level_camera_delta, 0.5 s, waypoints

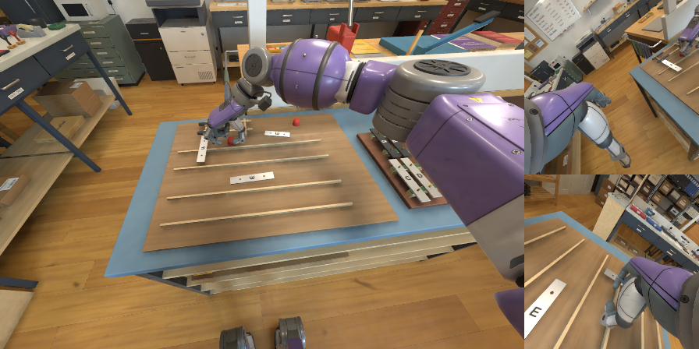R -101 353 387, 0 100 -2, -99 0 -10, 16, tips 17 25 106, 17 69 107, 6 43 74, -10 40 66. L -475 148 115, 0 100 0, 14 0 -99, 96, tips 15 12 123, 21 -106 124, 4 -106 125, -13 -107 122. Base. Head -8 52. Camera 410, 0 79 62, 100 0 0

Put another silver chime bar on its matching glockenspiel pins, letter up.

R411511521503502501501i500500500m500500500r500500500 L500500500500500500500 B500500500
